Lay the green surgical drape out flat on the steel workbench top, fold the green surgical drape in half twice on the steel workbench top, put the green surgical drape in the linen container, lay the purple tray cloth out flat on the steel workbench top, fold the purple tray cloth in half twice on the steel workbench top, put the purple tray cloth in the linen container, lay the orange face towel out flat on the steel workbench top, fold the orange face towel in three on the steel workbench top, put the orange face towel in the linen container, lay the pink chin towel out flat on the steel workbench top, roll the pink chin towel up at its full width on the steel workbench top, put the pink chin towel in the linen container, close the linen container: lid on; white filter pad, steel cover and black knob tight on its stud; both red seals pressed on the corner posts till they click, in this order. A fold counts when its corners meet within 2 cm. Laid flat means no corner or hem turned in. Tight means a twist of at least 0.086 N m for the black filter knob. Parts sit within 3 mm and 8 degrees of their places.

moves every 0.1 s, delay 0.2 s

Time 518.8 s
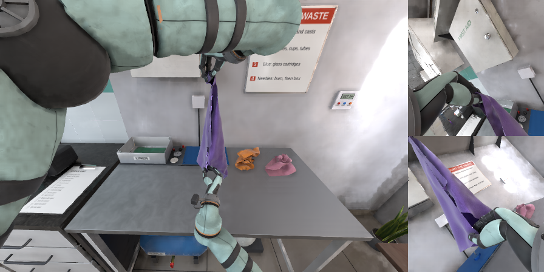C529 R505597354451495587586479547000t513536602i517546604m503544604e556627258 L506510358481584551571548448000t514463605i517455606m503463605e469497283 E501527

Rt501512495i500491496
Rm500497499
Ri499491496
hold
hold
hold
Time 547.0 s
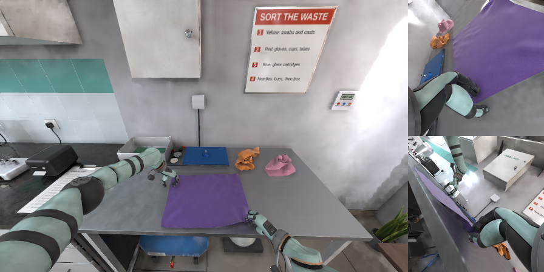C529 R549642330465575555459434564000t513537602i517545605m504543604e617610233 L455643375480598492408479466030t512482604i518439605m503439605e425574306 E501527

hold
hold
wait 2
R499497501t502510496i500491496 L499498498
R498495502t501503499i500496498m500502500 L498496498
R497493503t500491502i500506500m500510501 L498493499
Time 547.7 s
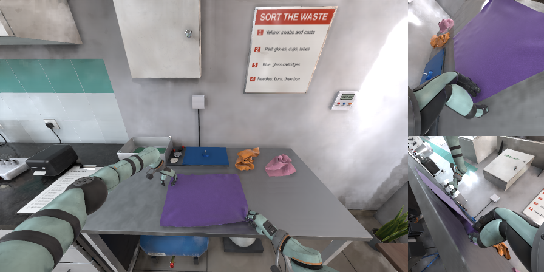C529 R549642330465575555459434564000t513537602i517545605m504543604e617610234 L454643376480598492408478466030t512482604i518439606m503439605e427574306 E501527

R497492503t500492502i500504500m500507501 L498490499i500501499
R499494500500499501500t500485502i500510500m500512501 L497490497501499499500
R502496497t500493501i500504501m500504501 L496491496501498497500
R503497495500500500500t500493500i500506500m500505500 L496491494501497497500
R504498494t500497500i500502500 L496491493502497497500
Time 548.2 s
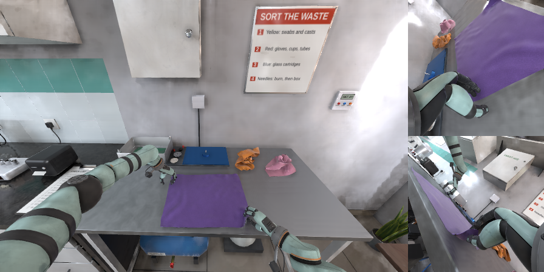C529 R548640331464575555459434563013t513527604i518552605m504553605e618608235 L452640375481598493409479465030t512482604i517440605m503439605e421572304 E501527

R506498494t500497500i500503500m500502500 L495492491502497496500
R506498494t500498500m500502500 L495493490501497496500
R507498494 L494492490501497496500
R507498494t500498500i500502500m500502500 L494492489501497496500
R506495496498501499500 L494492488503495494500
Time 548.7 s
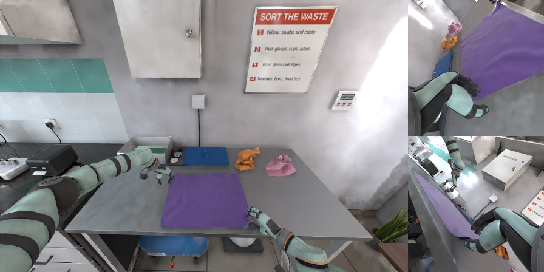C529 R551639329464575555459434564022t513522604i518557605m504557605e620607232 L450636372487599495410486459030t512482604i517440605m503439605e409569300 E501527

R506493498496503497500t500498500 L493491486505494491500
R506490498495504496500m500501500e514481511 L492491484505493490500
R505486498494504497500i500501500m500501500e515478513 L491490482505492490500
R506483499494504497500e514476514 L490490480506492489500
R506482499495504497500t500499500m500501500e513476514 L490490480506493489500
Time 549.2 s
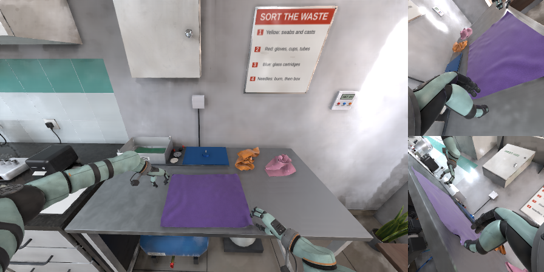C529 R555637327469579552460439568026t513520604i518558605m504558605e624601233 L447632366499600501413500450030t512482604i517440605m503439605e397568293 E501527

R505486498496503497500e510481511 L493492483504495492500
R503490498497502498500 L496495488503497495500
L498497494501498497500
R501498500
hold
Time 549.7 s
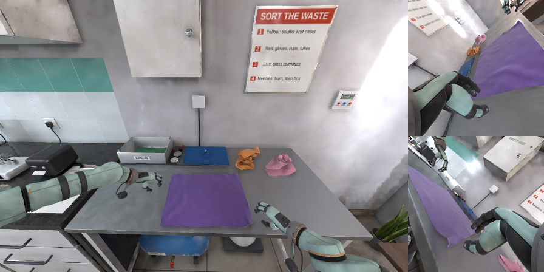C529 R558629327476585546461448576028t512519604i518559605m504560605e631590239 L444628357514598512421518441030t512482604i518440605m503439605e385566280 E501527

hold
R503496507
R506494516499500499500
R510494528498500499500
R514492538497500499500
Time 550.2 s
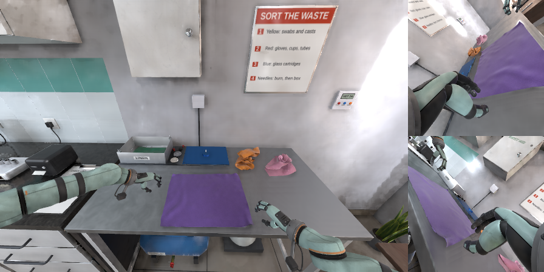C529 R559629328476585546461448576028t512519604i518559605m504560605e631589240 L444628357515598511422519440030t512482604i518440605m503439605e384566280 E501527

R516491542497500498500
R517490542497500498500
R517489542497500499500
R517488542497500499500
R516489541497500498500
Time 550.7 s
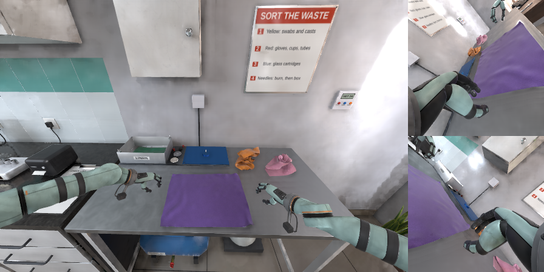C529 R566625349478588542460453579028t512519604i518559605m504560605e630578257 L444628357515598511422519440030t512482604i518440605m503439605e384566279 E501527

R516489541497500498500
R516490542497500498500
R516490540498501498500
R514490531498501498500
R509493520
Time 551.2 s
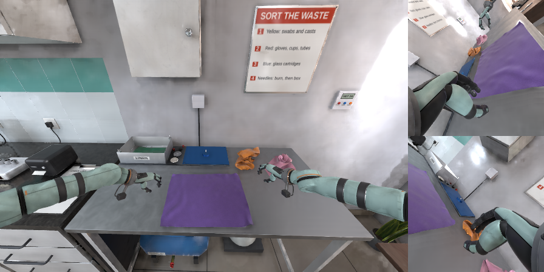C529 R575621373480591536458459581028t512519604i518559605m504560605e622559278 L444628357515598511422519440030t512482604i517440605m503439605e384566279 E501527

R504496509
R501498500500500499500
hold
R500499498
hold
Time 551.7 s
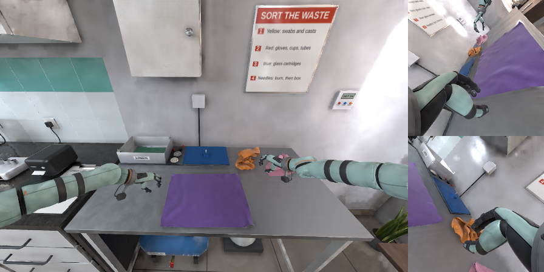C529 R580618383482592534458461582028t512519604i518559605m504560605e614550288 L444628356515598511422519441030t512482604i518440605m503439605e384566279 E501527

hold
R494502491501498500500 L503499497502500499500e500499500
R487505482501496501500 L506499493503500497500e499500498
R480507472502493502500 L509500489503500495500
R474510464503491502500 L512501487504500494500
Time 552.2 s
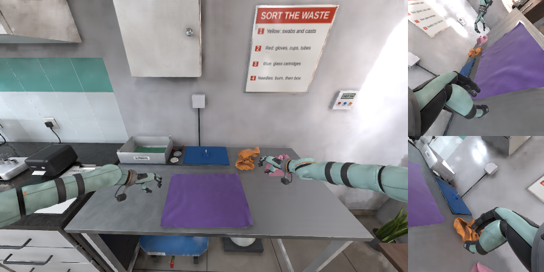C529 R577620379480592535456460580028t512519604i518559605m504560605e616552285 L445628355517598514422522441030t512482604i518440605m503439605e384566278 E501527

R472512463504489503500 L514502486505500494500
R472512465504489503500 L514503487506500493500
R473512468504491503500 L514504488505500493500
R476512471503494503500t500501500 L514505488505499494500i500499500
R477511472503499503500t500500501 L516506487505498494500t501496500i500502500m500501500
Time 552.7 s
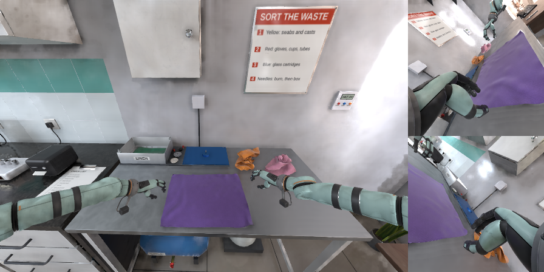C529 R563626363472589536445454570028t512519604i518559605m504560605e623563277 L452630350528594522425535443030t512482604i517440605m503439605e382570275 E501527

R477510472503503503500t500501500 L518506486504497495500t500499500i500501500
R479510474503504502500e496548472 L519506485504497495500t500496500i500502500
R480510476503504502500m500499500e491543475 L518506485504497495500t500501500m500501500
R482509480503505502500 L516507487504497495500t500497500
R486509484502505502500m499500500 L514508490504497496500t500501500
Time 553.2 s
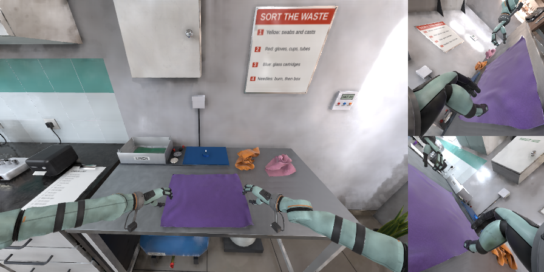C529 R551632349469586541448448568027t512520604i518559605m504560605e624586263 L461634344536588531432547443026t513479604i517441605m503440605e382571275 E501527

R490510488502504502500i500499500m500499500 L510509492503498496500
R495510492503504502500 L505508495503498496500
R498510496 L502509497
R499509498 L501509498
R500507499 L500507499
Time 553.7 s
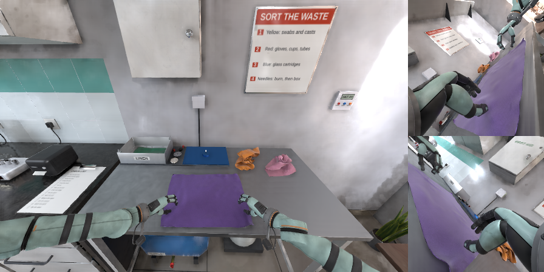C529 R546638342469583547455444569026t513520604i518558605m503558605e618605251 L467639340541583538439556443026t513480604i517441605m503441605e384575277 E501527

R500505499m500501500 L500504499
L500501499
R500499499 L500500499
hold
hold
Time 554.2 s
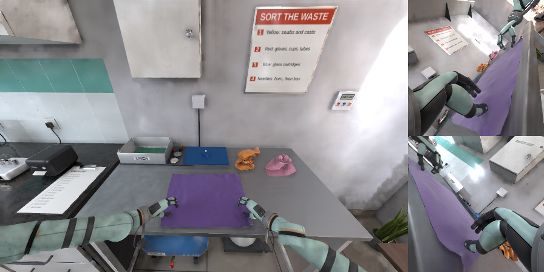C529 R545642342469583547455444569025t512521604i518558605m504559605e616607249 L467642340541583538439556444025t513479604i517441605m503441605e385579276 E501527

Rt500499501 Lt500503500
Rt500498501 Lt500503501
R500500499
Lt500504501
R500500500t501497500
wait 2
Lt500505501
R500499498t500496501 L500500498
